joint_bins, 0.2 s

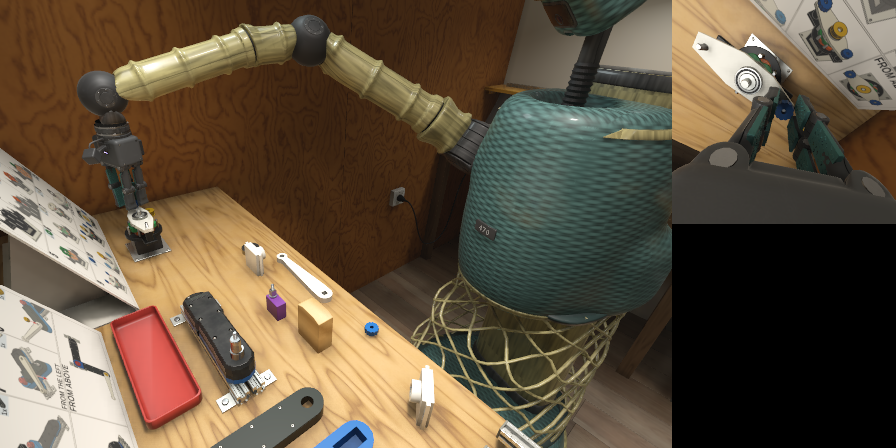R joints 125 27 32 63 -44 -75 -26, 940 -370 112, 0 -1 -100, 63 -78 1, 22. Torso joints 455. Base. Camera 814 501 485, -37 -79 -49, -92 40 4

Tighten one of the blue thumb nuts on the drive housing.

129 126 123 128 133 130 154 1 128 128 128 128
